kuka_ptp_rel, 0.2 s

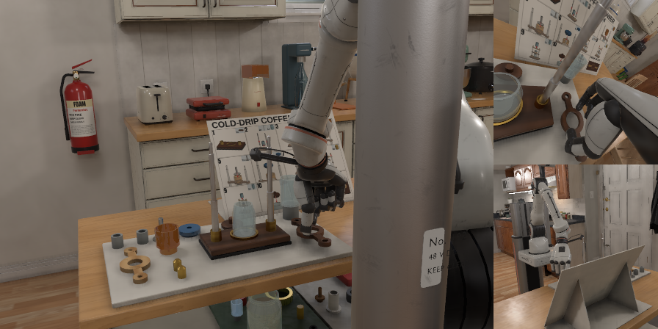R joints 10 20 114 -61 24 71, 649 -150 46, 0 0 -100, 78 -63 0, 31, tips 22 30 163, 22 103 165, 9 62 96, -14 59 85, -31 57 78. Torso joints 479. Camera -254 313 466, 92 -31 -25, -33 -94 -4

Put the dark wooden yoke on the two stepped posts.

PTP_REL {A1 -0.10, A2 -0.75, A3 -0.19, A4 1.73, A5 0.70, A6 -2.15}
GRIP(15.8)
SET_thumb({thumb_x 0.4, thumb_y 1.4, thumb_z -0.2})
SET_index({index_x 0.8, index_y -2.0, index_z -0.3})
SET_middle({middle_x 0.0, middle_y 0.6, middle_z -1.1})
SET_ring({ring_x -0.5, ring_y -0.1, ring_z -1.0})
SET_little({little_x 0.7, little_y -0.2, little_z -1.6})
